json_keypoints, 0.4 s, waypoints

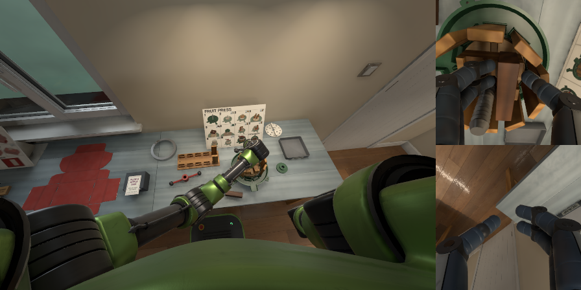R 150 -701 313, 13 -11 -98, 64 77 0, 19, tips 0 -19 145, 12 18 146, -12 18 146. L 463 -214 170, 2 0 -100, 100 1 2, 33, tips 0 25 146, 12 -24 147, -12 -25 147. Base. Head -6 59. Camera 100 -11 950, 51 -5 -86, -10 -99 0
{"right": {"points": [133.6, -687.8, 431.3, 137.2, -716.3, 313.1, 162.3, -686.3, 313.2], "thumb": [0.0, -18.7, 145.2], "index": [11.5, 17.5, 146.1], "middle": [-11.5, 17.6, 146.2]}, "left": {"points": [461.2, -214.3, 289.8, 489.6, -213.7, 170.3, 436.8, -214.2, 169.4], "thumb": [0.0, 25.4, 145.7], "index": [11.5, -24.5, 146.8], "middle": [-11.5, -24.5, 146.7]}, "base": [0.0, 0.0, 0.000], "head": [-0.101, 1.029]}

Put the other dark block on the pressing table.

{"right": {"points": [133.4, -687.6, 431.5, 137.0, -716.1, 313.3, 162.2, -686.1, 313.3], "thumb": [0.0, -18.3, 145.1], "index": [11.5, 17.6, 146.1], "middle": [-11.5, 17.4, 146.1]}, "left": {"points": [460.5, -214.3, 288.9, 476.6, -214.6, 169.2, 447.9, -215.1, 168.7], "thumb": [0.0, 17.3, 145.7], "index": [11.5, -16.6, 146.5], "middle": [-11.5, -15.9, 146.3]}, "base": [0.1, -0.1, 0.000]}
